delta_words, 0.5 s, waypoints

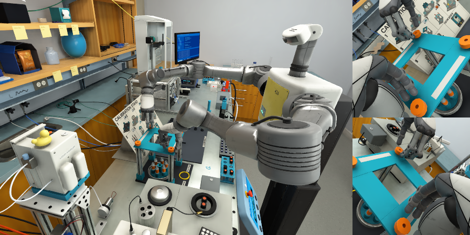R -122 483 860, -1 100 0, 6 0 -100, 39, tips 14 23 134, 26 78 135, 7 79 135, -11 43 71. L -9 489 662, 2 100 -1, 78 -2 -63, 40, tips 14 -23 134, 25 -79 135, 7 -79 135, -11 -43 71. Base. Camera 731, 1 46 89, 100 -3 0

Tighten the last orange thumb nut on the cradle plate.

R left 1 down 1 near 2 ccw 33 tipright 1 close 1t500500500i500499500m500500500r500500500 L away 2 ccw 56 tipleft 1 open 1t500500500i500500500m500499500r500500500 B500500500
